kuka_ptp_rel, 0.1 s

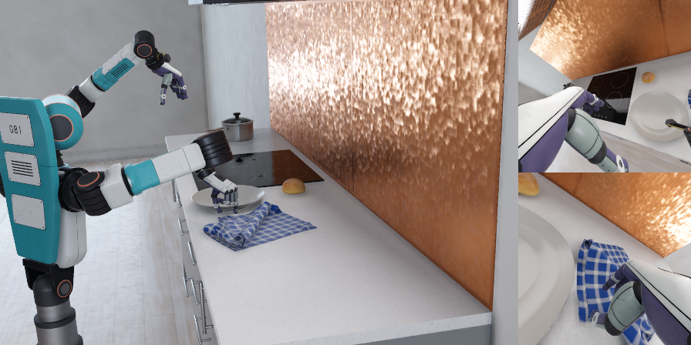R joints 120 46 -119 109 74 -99 131, 528 -280 950, 0 0 -100, 30 -95 0, 22, tips 15 19 122, 15 76 123, 7 36 87, -9 32 78, -18 32 70. L joints 127 4 -68 61 74 -106 54, 559 -54 1314, 0 0 -100, -100 0 0, 93, tips 15 10 122, 21 -103 119, 4 -105 123, -13 -106 119, -28 -102 98. Torso joints 335. Camera -1073 -1524 1615, 79 55 -26, 56 -83 -5

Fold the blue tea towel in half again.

R: PTP_REL {A1 -0.86, A2 0.08, A3 -0.31, A4 0.15, A5 -0.90, A6 0.65, A7 0.02}
R: GRIP(21.8)
